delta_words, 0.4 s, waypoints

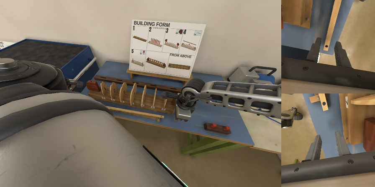R 179 448 206, 0 100 0, 21 0 98, 32. L -382 468 321, 0 100 0, -19 0 -98, 32. Base. Head 41 52. Camera 503, 0 78 62, 100 0 0

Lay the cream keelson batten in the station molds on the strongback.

R right 0 L down 18 tipaway 0 B500500500
